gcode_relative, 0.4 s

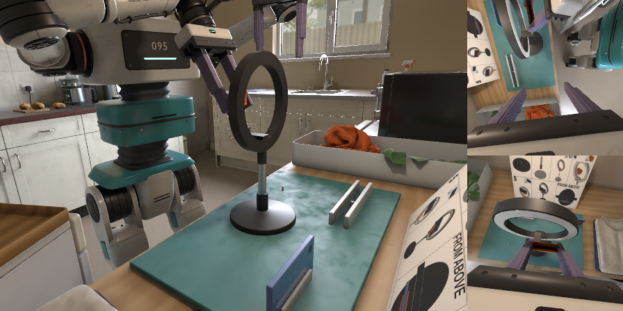R 457 -25 1092, 49 7 -87, 14 -99 0, 59. L 410 184 1194, 0 0 -100, -99 -15 0, 100. Base. Camera 874 -452 1161, -68 67 -29, 71 70 -4

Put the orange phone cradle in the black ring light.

T1 G91 G1 X8.5 Y23.7 Z-15.4 A0.0 B0.0 C0.0 S49.4
